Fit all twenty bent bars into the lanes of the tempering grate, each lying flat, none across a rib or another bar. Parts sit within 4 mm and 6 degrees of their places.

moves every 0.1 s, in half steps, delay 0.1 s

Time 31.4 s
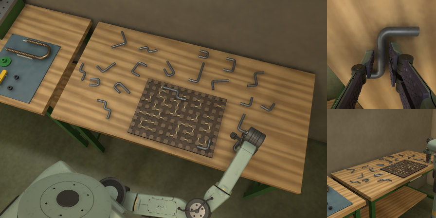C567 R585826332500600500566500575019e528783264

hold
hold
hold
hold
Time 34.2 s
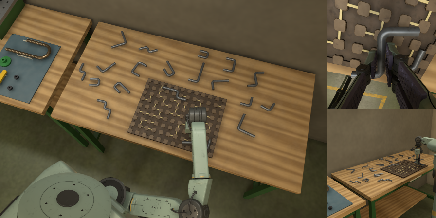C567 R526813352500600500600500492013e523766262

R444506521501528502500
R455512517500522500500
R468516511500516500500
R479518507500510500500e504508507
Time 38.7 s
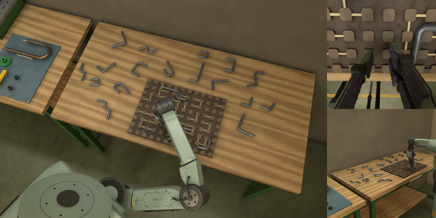C567 R493814362501600500596499471025e524765276

R400500534501498502500
R398498536e486494583
R395496533501498502500e488510595
R400500529
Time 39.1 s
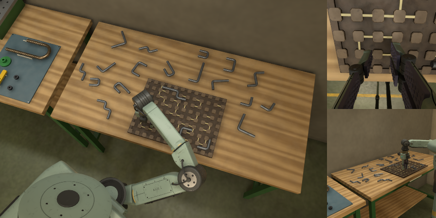C567 R471814370501600500596499472029e522764294

R402502529501498502500e469492582
R403500526500496500500e466504587
R398500530e460514596
R401502533
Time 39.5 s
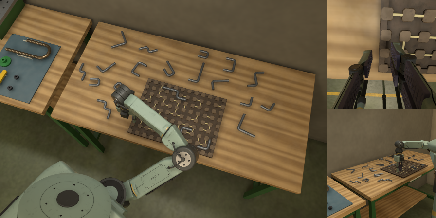C567 R449814376501600500597499474029e516765313

R405502530501498502500
R408502527e446494571
R425508521e458522569
R441516518501498502500e467532558
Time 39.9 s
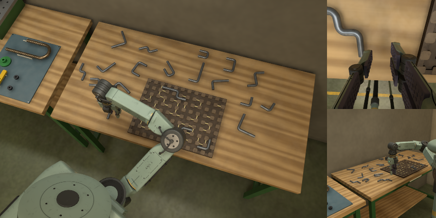C567 R429814382500600500597500475029e504764331

R458520512
R473520507
R487512504
hold
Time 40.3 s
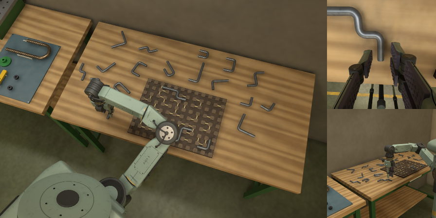C567 R420818384500600500597500476029e499769340

hold
R500500500
R500502500
R499508498
R501516497
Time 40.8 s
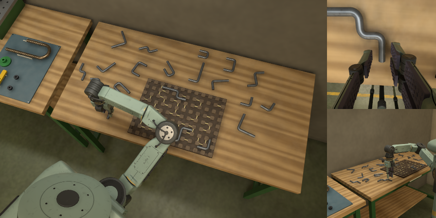C567 R420819385500600500597500476029e498769340

R501522497
R499526496
R499524496
R499518498
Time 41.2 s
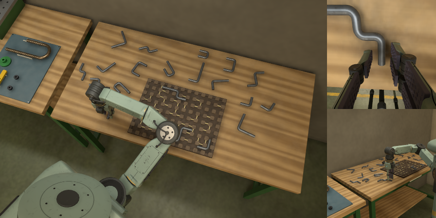C567 R420823384499600500597500476029e499771341

R500512500
R500508500
hold
hold
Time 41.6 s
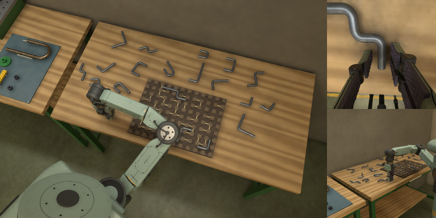C567 R420826384500600500597500476029e500772341

R500500500500500500471
hold
hold
hold
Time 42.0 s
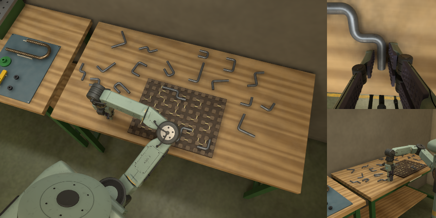C567 R420826384500600500597500476013e500772341

hold
hold
hold
hold
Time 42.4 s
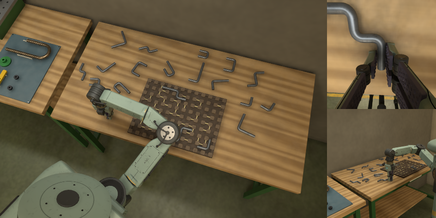C567 R420826384500600500597500476013e500772341

hold
hold
R500494500
R500486500
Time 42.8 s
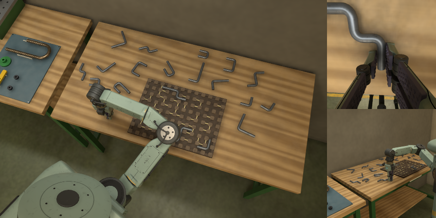C567 R420826384500600500597500476013e500772341

R500472500
R502464499
R511460501
R522462501
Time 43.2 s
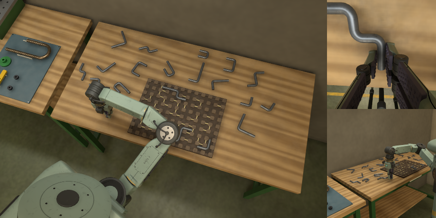C567 R421820384500600500597500476013e499770340

R537470504e519498481
R555476507502502499500
R574482507
R589488508499502498500
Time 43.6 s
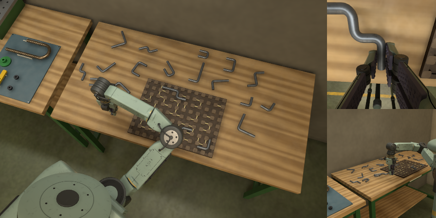C567 R430814385500600500597500475013e503768336

R596494510500502500500
R598498509500502500500
R601498510500504500500
R603500512e532522458
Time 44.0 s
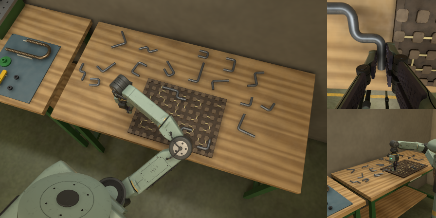C567 R454813387499600500596501473013e514772323

R603500512501502497500
R601500512501502497500
R602498510e518486452
R602500510500502500500
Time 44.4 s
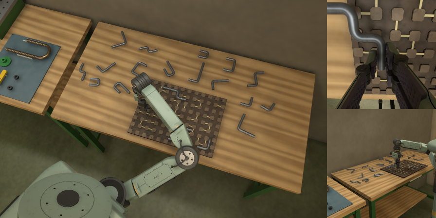C567 R477813390500600500596500472013e520774313

R600502509502504499500
R596506508
R582508506
R563512506
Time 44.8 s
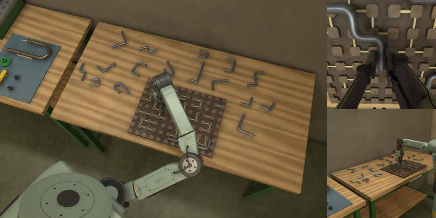C567 R495814391500600500596500470013e522775308

R544516506
R529518505500502500500
R511510502
hold
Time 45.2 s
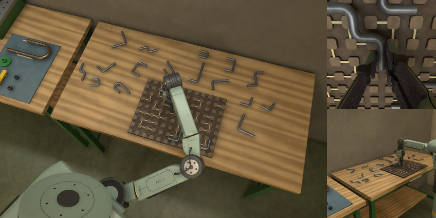C567 R504818392500600500595500470013e523777307

hold
R500498500502500499500
hold
R500500500
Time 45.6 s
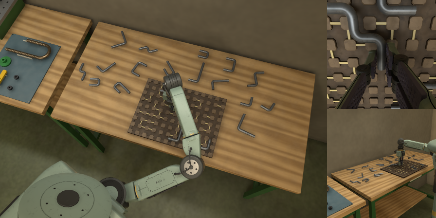C567 R504818392500600500595500470013e524778306

R500504500
R500506500
R498508501
R497508499
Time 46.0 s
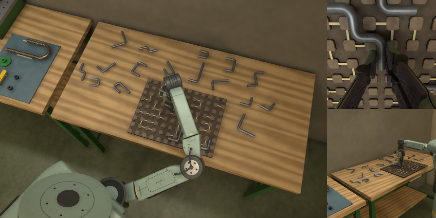C567 R504819392500600500595500470013e524778306

R499508498
R500508500
R498510501
R498510501
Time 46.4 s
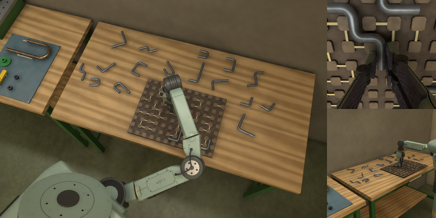C567 R504821392500600500595500470013e524779306

R500508500
R499506498
R499504498
R500502500
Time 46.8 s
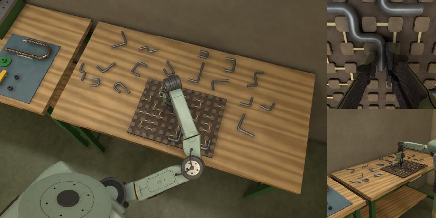C567 R504823392500600500595500470013e524780306

hold
R500500500
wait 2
R500500500500500500514
R500500500500500500508
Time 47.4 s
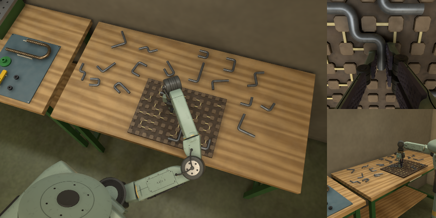C567 R504824392500600500595500470013e525780306

hold
hold
hold
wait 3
R500496500
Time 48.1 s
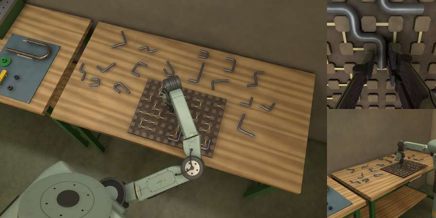C567 R504824392500600500595500470021e524780306

R500488500
R500476500
R497468499500500500504
R491468503500496500500
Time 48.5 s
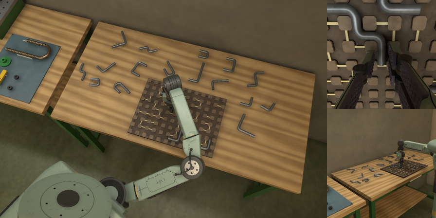C567 R504819392500600500595500470021e524778306

R480474509500492500500
R465482514500486500500
R449488519500480500500
R435492526500474500500
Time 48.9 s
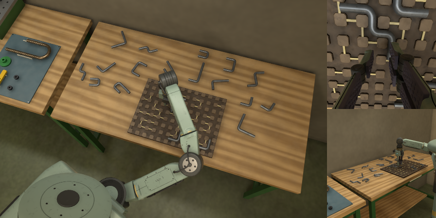C567 R498815394500600500597500477025e522776309

R422494531500468500500
R416498533500464500505
R412500532500462500503
R412502532500464500500
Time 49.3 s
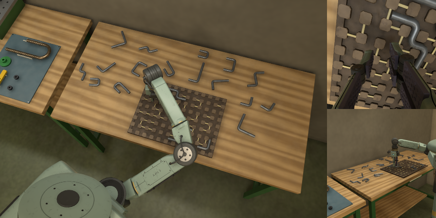C567 R481814401500600500600500502028e517775319

R408500533500464500500
R407500536500462500500
R408500535501462502500
R410498533501462502500
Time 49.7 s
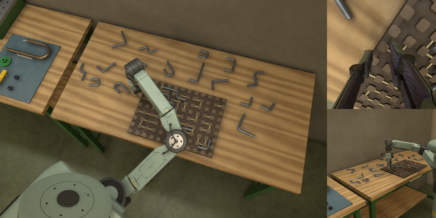C567 R458814409500600500594500533028e506774335

R408498533500462500505
R412500532502464499500
R417502530503466501500
R432506525501472502497
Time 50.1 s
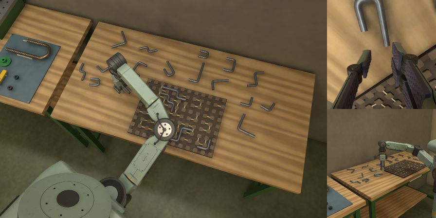C567 R439814416500600500582500558033e493774347

R444512523500476500500
R461520517502484499500
R474524511503490501500
R487516504
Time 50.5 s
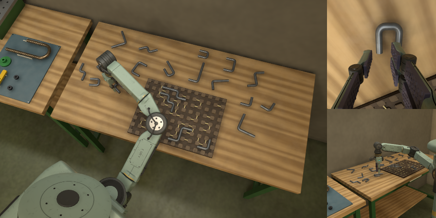C567 R430817420501600500574500568030e487776352

hold
R500500500500500500500
R500500500
R500500500500500500494
R499506498
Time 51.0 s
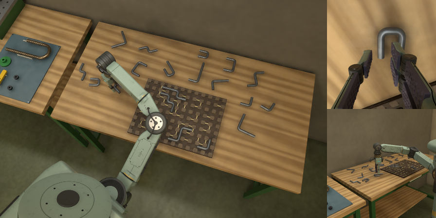C567 R429818420500600500573500569030e486777353

R497514499
R499522498
R499526498
R502526499
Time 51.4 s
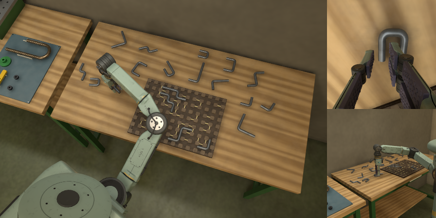C567 R429822420500600500573500569024e487778353

R502522499
R502514499
R500508500
hold
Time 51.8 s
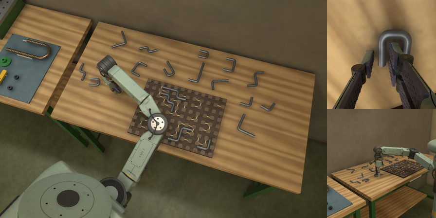C567 R429826419500600500573500568024e488780353

hold
R500500500500500500476
hold
hold
hold
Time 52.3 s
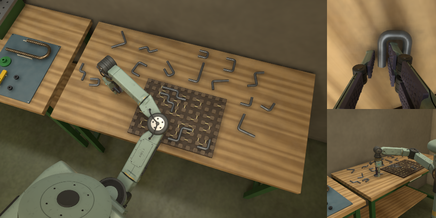C567 R429826419500600500573500568017e488780353

hold
hold
hold
hold
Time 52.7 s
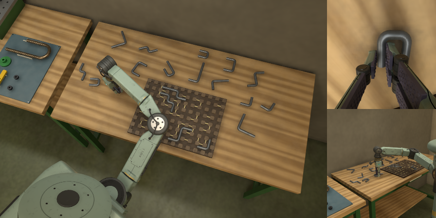C567 R429826419500600500573500568013e488780353

hold
hold
R500494500
R500486500
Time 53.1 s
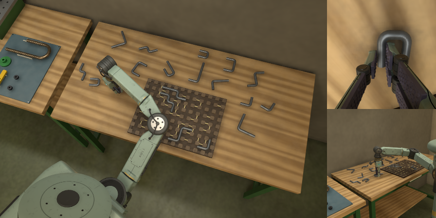C567 R429826419500600500573500568013e488781353

R500474500
R500464500
R501460497500504500500
R504462494500508500500
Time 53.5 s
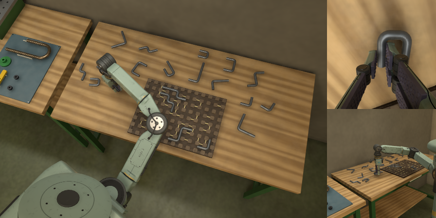C567 R429820419500600500573500568013e487778352

R509468490500514500500
R513474487500520500500
R518484485500526500500
R522490484500530500500
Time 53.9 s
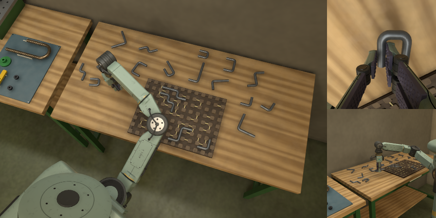C567 R432814417500600500583500556013e489774350

R525494481500534500500e524498483
R525498479500536500500
R525500479500538500500
R525500479500538500500
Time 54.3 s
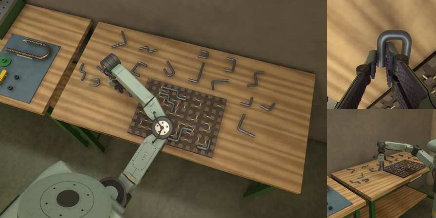C567 R437813413500600500593500536013e493773347

R525500479499538498500
R526500478499538498500
R525498479500538500500
R525498479500536500500
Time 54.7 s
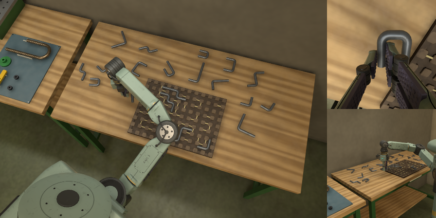C567 R442814408500600500600500507013e499772341

R525498479500538500500
R522498478500536500500
R524498477500538500500
R525500479500538500500
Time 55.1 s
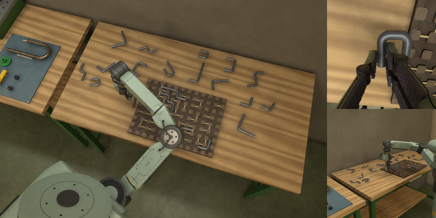C567 R448814404500600501598500479013e503770336

R526500483498536501500
R528500482498538501500
R527498480500538500500
R526496478499536498500
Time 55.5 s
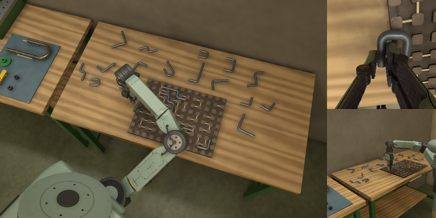C567 R454814399500600500586500449013e508767328

R525496479499536498500
R525498479500538500500
R526498478500538500500e516496471
R526498478500538500500
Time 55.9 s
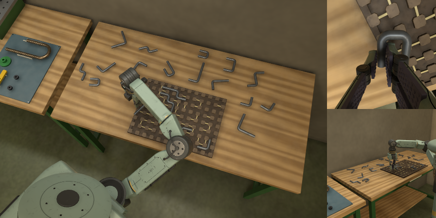C567 R460813394500600500568500426013e512765321

R525500479500536500500e514500474
R525498479498536501500e519518481
R526498478498536501500
R527498480499538498500
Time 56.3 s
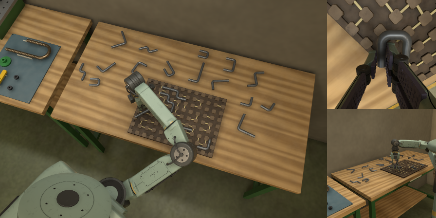C567 R464813390499600500548500412013e515766317

R525498479499538498500
R525500479500538500500e511494471
R525500479500536500500
R525500479498536501500
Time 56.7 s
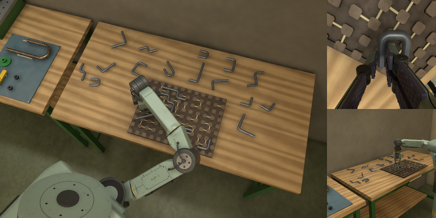C567 R470813386500600500521500402013e517765310

R524498477498538501500e515514476
R525498479499538498500e518524479
R525502481499536498500
R523504480500532500500
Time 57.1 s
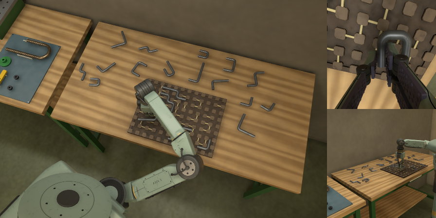C567 R476814380500600500489500401013e521767303

R518508483500528500500
R517512488498524501500
R510516492498516501500
R506518494500510500500
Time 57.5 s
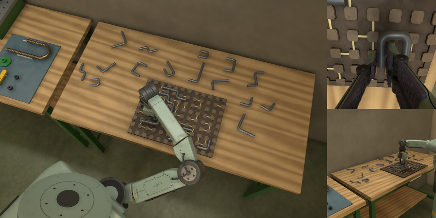C567 R479816378500600500473500404013e522766299

R503512497
hold
R500500500500500500500
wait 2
R500502500
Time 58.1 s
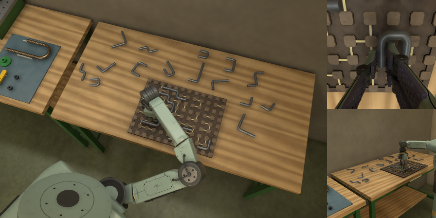C567 R480818377500600500470500405013e522767298

R500504500
R502508499
R501508497
R499508498
